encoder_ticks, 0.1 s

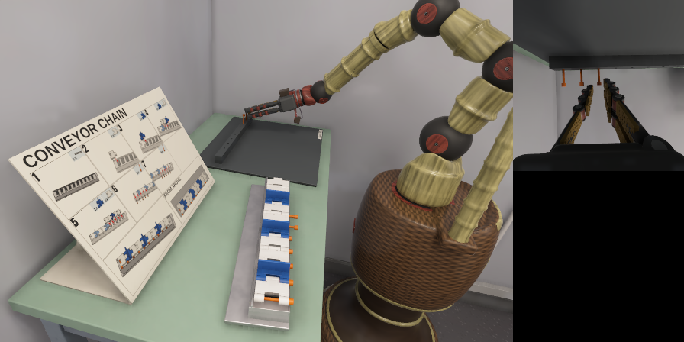R joints 29 -19 75 83 116 41 -140, 670 -169 87, 91 17 -37, -18 98 0, 22. Torso joints 99. Camera 310 915 485, 24 -83 -51, -95 -32 6
2380,1830,2897,2990,3366,2516,458,22,99

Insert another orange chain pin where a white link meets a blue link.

2376,1836,2899,2983,3371,2513,456,22,99
